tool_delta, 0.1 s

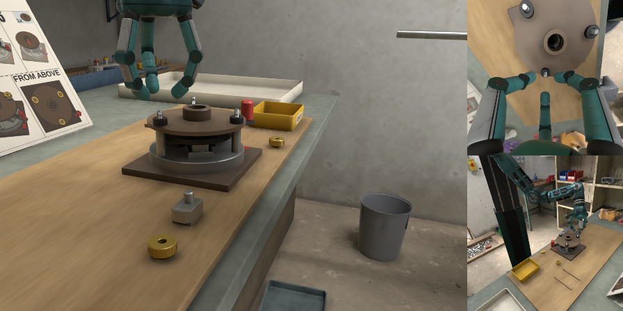R -104 94 545, 0 100 0, 43 0 -90, 37, tips 0 -27 153, 23 13 153, -23 13 153. Base. Camera 237, 1 34 94, 100 -2 0

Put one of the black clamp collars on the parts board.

R500499502500500500501t500500500i500500500m500500500
